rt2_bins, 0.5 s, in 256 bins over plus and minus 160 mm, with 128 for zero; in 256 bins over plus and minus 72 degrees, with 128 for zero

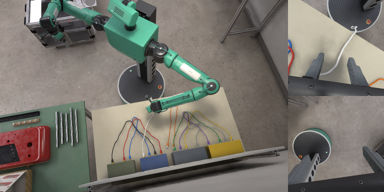R 347 -434 375, 0 0 -100, 0 -100 0, 110. L 348 350 103, -14 -28 -95, -89 45 0, 50. Base. Camera 729 568 1546, -28 -21 -94, -53 84 -3

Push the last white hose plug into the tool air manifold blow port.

0 128 128 128 128 128 128 0 94 109 89 128 128 101 140 128 128 128
